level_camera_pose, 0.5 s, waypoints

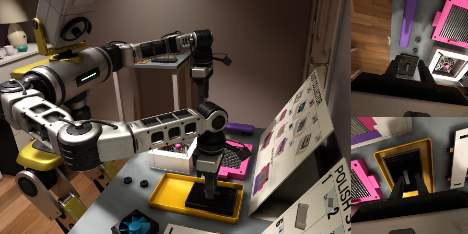R 66 506 623, 0 100 0, -32 0 -95, 30. L 80 403 1014, 1 100 0, -35 0 -94, 47. Base. Camera 1351, -2 43 90, 100 6 0
R517627406500600500468500405030 L520601503501600500465500406047 B500500500

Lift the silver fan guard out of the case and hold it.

R513615406500600500468500405043 L509600485501600500465500406038
